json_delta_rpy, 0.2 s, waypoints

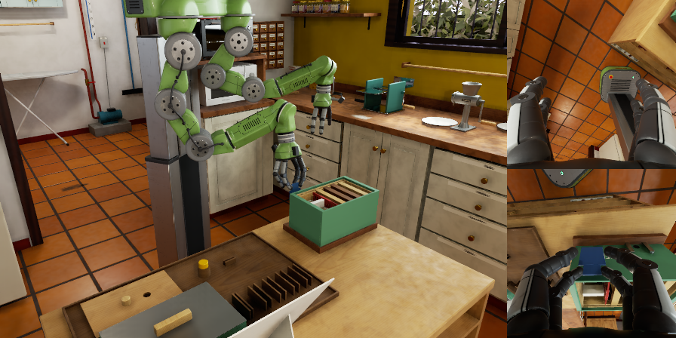R 398 -51 156, 19 -13 -97, 54 84 -1, 38, tips 19 -27 147, 18 27 147, -18 22 149, -18 -21 149. L 395 355 256, 0 0 -100, 0 -100 0, 126, tips 18 74 147, 18 -74 147, -18 -74 147, -18 74 147. Base. Camera 787 -1255 725, -38 85 -38, 92 40 -1

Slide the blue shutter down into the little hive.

{"right": {"position": {"x": 11.3, "y": 21.1, "z": 1.6}, "rotation": {"roll": 0.0, "pitch": -0.4, "yaw": 0.3}, "thumb": {"thumb_x": 0.0, "thumb_y": 0.2, "thumb_z": 0.0}, "index": {"index_x": 0.0, "index_y": -0.1, "index_z": -0.2}, "middle": {"middle_x": 0.0, "middle_y": -3.6, "middle_z": -0.6}, "ring": {"ring_x": 0.0, "ring_y": 4.5, "ring_z": -1.1}}, "left": {"position": {"x": -0.1, "y": 0.1, "z": 0.0}}, "base": {"forward": -0.2, "left": 0.0, "turn_left": 0.0}}
